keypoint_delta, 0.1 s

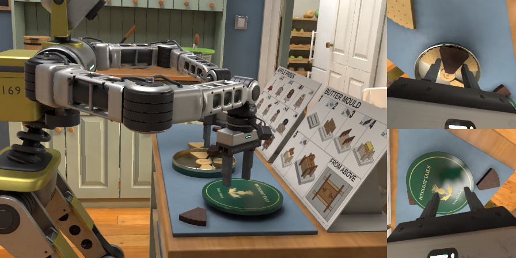R 121 380 974, 0 100 0, -71 0 -70, 60. L 86 406 1294, 0 100 0, 79 0 -61, 49. Base. Camera 471, 1 26 96, 100 -5 0

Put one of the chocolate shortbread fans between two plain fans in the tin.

R500500500 L500513500496500503504500497 B500500500
